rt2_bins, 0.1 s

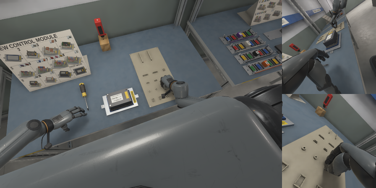R 419 -300 885, 9 -4 -99, 100 -2 10, 0, tips 17 37 124, 24 54 124, 6 54 125, -13 40 61. L 372 280 921, 7 -12 -99, -47 87 -14, 96, tips 17 16 120, 29 -109 121, 6 -110 123, -18 -110 119. Base. Head -20 66. Camera 106 -20 1638, 38 -14 -91, -35 -94 0

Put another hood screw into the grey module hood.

0 128 128 136 128 128 128 254 128 128 128 128 128 128 128 128 128 128 128 128 128 128 128 128 128 128 0 128 128 128 128 128 128 128 128 128 128 128 128 128 128 128 128 128
